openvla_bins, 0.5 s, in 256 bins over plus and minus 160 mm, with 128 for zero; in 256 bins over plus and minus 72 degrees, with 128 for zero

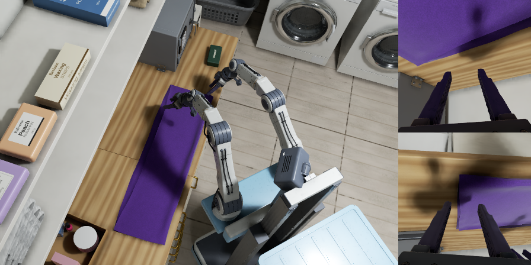R 60 -231 2304, -53 41 75, -26 76 -59, 48. L -154 -148 2189, -57 5 82, -58 68 -45, 47. Camera 2822, 8 -47 -88

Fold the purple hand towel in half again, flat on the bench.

128 128 127 128 128 128 153 152 61 201 123 130 148 151
